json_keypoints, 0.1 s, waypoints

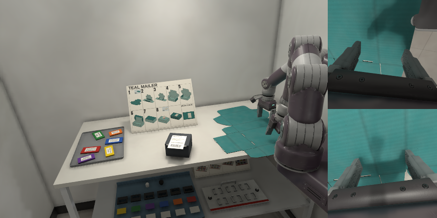R 562 -102 39, -1 -1 -100, 100 0 -1, 94. L 356 14 45, 19 8 -98, -96 22 -17, 89. Base. Camera -391 717 659, 89 -19 -41, -25 -96 -9
{"right": {"points": [563.0, -101.6, 159.0, 505.2, -102.5, 39.4, 619.2, -102.1, 38.7]}, "left": {"points": [332.9, 4.0, 162.3, 303.9, 25.9, 35.7, 408.5, 1.8, 54.4]}, "base": [0.0, 0.0, 0.000]}

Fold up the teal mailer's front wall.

{"right": {"points": [562.6, -96.9, 139.0, 506.5, -98.9, 18.6, 620.5, -96.1, 19.4]}, "left": {"points": [299.4, -24.1, 136.8, 275.1, -7.6, 8.3, 378.5, -32.1, 31.7]}, "base": [-0.1, 0.0, 0.000]}
